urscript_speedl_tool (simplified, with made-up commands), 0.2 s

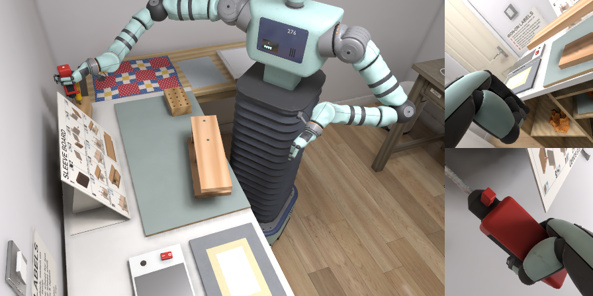R -577 750 1104, -100 5 -1, 1 -6 -100, 6, tips 15 34 99, 18 54 102, 3 49 101. L 288 890 856, -28 93 -23, 54 35 77, 0, tips 18 -37 68, 14 -41 105, 5 -37 62. Base. Camera 1867, 3 70 71, 100 -5 0

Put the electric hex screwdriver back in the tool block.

right: speedl(in_tool([0.007, -0.002, 0.006, 0.00, 0.00, 0.00]), a=5)
right: rq_move(255)
right: set_thumb([0.000, 0.000, 0.000])
right: set_index([0.000, 0.000, 0.000])
right: set_middle([0.000, 0.000, 0.000])
left: speedl(in_tool([0.000, 0.000, 0.000, 0.00, 0.00, 0.00]), a=5)
left: rq_move(255)
left: set_thumb([0.000, 0.000, 0.000])
left: set_index([0.000, 0.000, 0.000])
left: set_middle([0.000, 0.000, 0.000])
set_base([0.000, 0.000, 0.00])
